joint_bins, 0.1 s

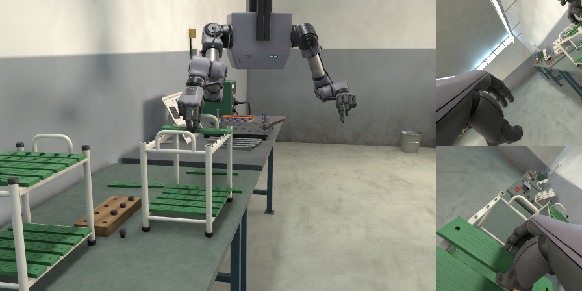R joints 44 6 70 -7 -78 15, 690 -359 292, 1 -3 -100, 95 -32 2, 37, tips 15 17 124, 22 68 126, 5 68 125, -12 43 56, -28 40 51. L joints -36 27 136 7 -21 12, 393 284 272, 62 -11 -78, -74 24 -63, 43, tips 15 -18 124, 23 -76 126, 5 -75 126, -11 -40 66, -27 -38 60. Torso joints 598. Base. Camera 2190 -466 556, -97 12 -21, 12 99 0

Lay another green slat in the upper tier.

128 129 128 130 129 129 58 128 128 128 128 128 128 128 128 128 128 128 128 128 128 128 128 128 128 128 128 128 113 128 128 128 128 128 128 128 128 128 128 128 128 128 128 128 128 128 128 128
